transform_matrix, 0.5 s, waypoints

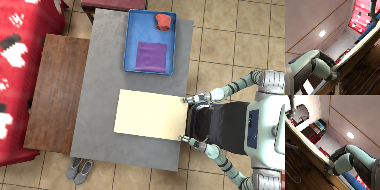R 416 -122 808, 75 18 -63, 62 14 78, 21, tips 13 22 105, 18 55 106, 3 56 106. L 417 107 809, 76 -17 -63, -61 14 -78, 21, tips 13 -22 105, 18 -55 106, 4 -55 106. Base. Camera 674 21 2034, 2 -12 -99, -99 -13 0
right matrix: -0.228 0.615 0.755 0.416 0.974 0.141 0.179 -0.122 0.004 0.776 -0.631 0.808; gripper: 0.021; thumb: 0.013 0.022 0.105; index: 0.018 0.055 0.106; middle: 0.003 0.056 0.106
left matrix: -0.223 -0.611 0.759 0.417 -0.975 0.142 -0.172 0.107 -0.002 -0.778 -0.628 0.809; gripper: 0.021; thumb: 0.013 -0.022 0.105; index: 0.018 -0.055 0.106; middle: 0.004 -0.055 0.106
base: 0.000 0.000 0.000

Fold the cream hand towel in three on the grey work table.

right matrix: -0.229 0.615 0.755 0.416 0.974 0.142 0.179 -0.122 0.003 0.776 -0.631 0.808; gripper: 0.003; thumb: 0.014 0.032 0.102; index: 0.018 0.046 0.104; middle: 0.003 0.050 0.104
left matrix: -0.224 -0.611 0.759 0.417 -0.975 0.144 -0.171 0.107 -0.005 -0.778 -0.628 0.809; gripper: 0.005; thumb: 0.013 -0.031 0.102; index: 0.018 -0.046 0.104; middle: 0.004 -0.051 0.105
base: -0.001 0.000 0.000
